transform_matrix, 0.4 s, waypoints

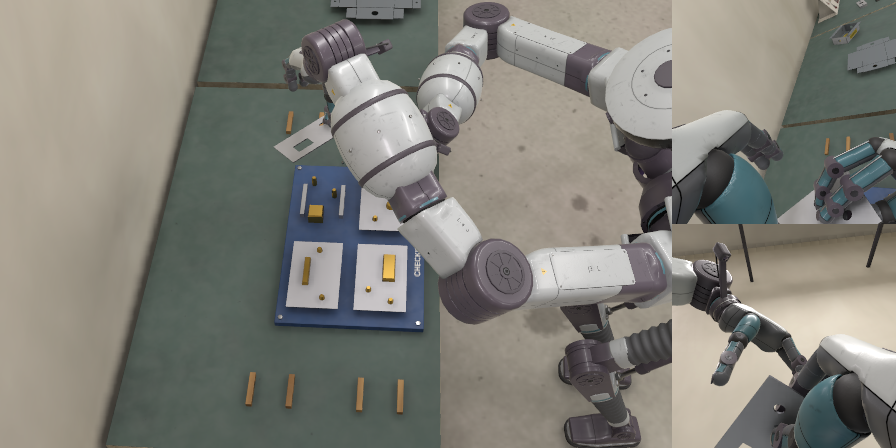R 776 -30 1175, 84 54 0, 25 -38 89, 0, tips 21 48 153, 29 65 155, 6 66 154. L 807 -15 1248, 0 0 -100, -57 82 1, 119, tips 21 14 152, 30 -130 153, 5 -130 154. Base. Camera 652 1089 2342, 7 -60 -80, -100 -7 -4
right matrix: -0.484 0.249 0.839 0.776 0.746 -0.384 0.544 -0.030 0.458 0.889 0.000 1.175; gripper: 0.000; thumb: 0.021 0.048 0.153; index: 0.029 0.065 0.155; middle: 0.006 0.066 0.154
left matrix: -0.825 -0.566 -0.003 0.807 -0.566 0.824 0.005 -0.015 -0.001 0.005 -1.000 1.248; gripper: 0.119; thumb: 0.021 0.014 0.152; index: 0.030 -0.130 0.153; middle: 0.005 -0.130 0.154
base: 0.000 0.000 0.000

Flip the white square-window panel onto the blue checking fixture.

right matrix: -0.277 0.697 0.661 0.778 0.284 -0.598 0.749 -0.033 0.918 0.396 -0.032 1.172; thumb: 0.024 0.066 0.146; index: 0.029 0.053 0.149; middle: 0.006 0.061 0.151
left matrix: -0.643 -0.766 0.006 0.798 -0.766 0.643 0.016 -0.009 -0.016 0.006 -1.000 1.256; thumb: 0.021 0.013 0.152; middle: 0.006 -0.130 0.154
